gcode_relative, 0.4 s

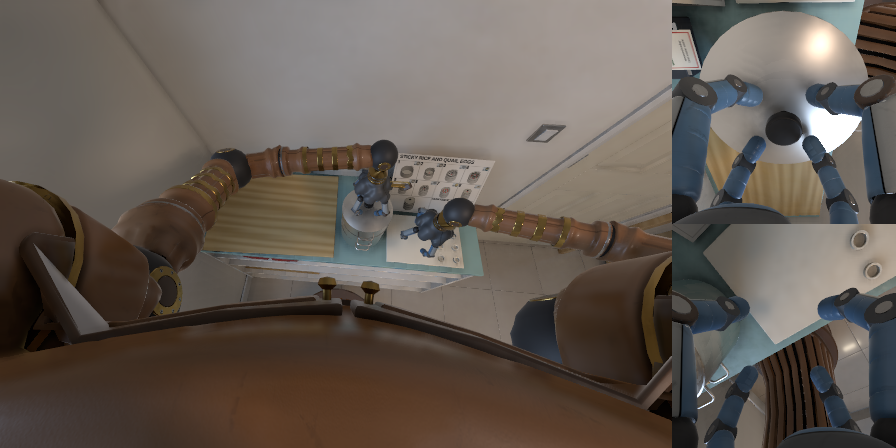R 439 -303 207, 12 3 -99, -98 -18 -13, 100, tips 0 -60 179, 59 0 179, 0 60 179, -59 0 179. L 522 -83 276, 0 0 -100, -71 -70 0, 69, tips 0 44 179, 43 0 178, 0 -45 178, -45 0 178. Base. Camera 96 2 1050, 39 4 -92, 10 -100 0

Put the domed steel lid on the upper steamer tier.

T1 G91 G1 X0.0 Y0.0 Z0.0 A0.0 B0.0 C0.0 S100.6
T2 G91 G1 X0.1 Y-0.2 Z4.1 A0.0 B0.0 C0.0 S80.0
T2 M100 (ring) 1.2 0.0 0.4
